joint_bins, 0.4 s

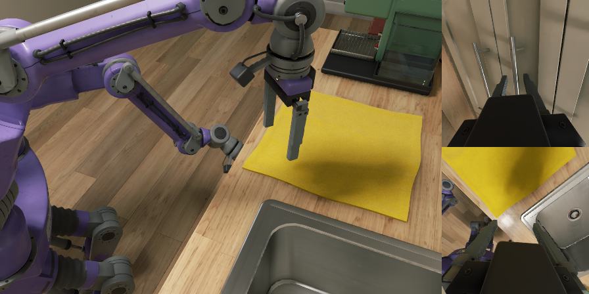R joints 20 19 63 4 80 -21, 470 -348 1050, 0 0 -100, 0 -100 0, 80. L joints -4 80 139 56 43 18, 675 -12 503, 61 -61 -50, 35 -35 87, 35. Torso joints 202. Camera 187 -805 1532, 25 68 -69, 93 -36 -1

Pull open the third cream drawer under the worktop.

128 128 128 128 128 128 255 128 128 128 128 128 128 1 128
